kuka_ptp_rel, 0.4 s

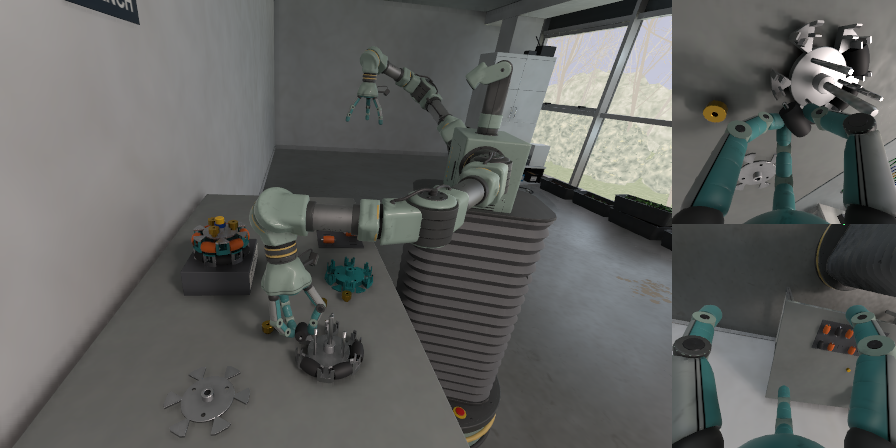R joints 139 51 -113 84 -117 142 67, 450 -370 365, 0 0 -100, 0 100 0, 142, tips 0 -82 147, 71 41 147, -71 41 147. L joints 84 67 -84 60 -144 124 138, 438 632 57, -21 13 -97, -97 -16 19, 16, tips 0 33 146, 7 -4 146, -7 -4 145. Torso joints 338. Base. Camera 286 1110 513, 16 -90 -41, -98 -20 7

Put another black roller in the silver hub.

L: PTP_REL {A1 0.03, A2 -0.06, A3 0.00, A4 0.19, A5 -0.03, A6 0.11, A7 0.17}
L: GRIP(1.5)
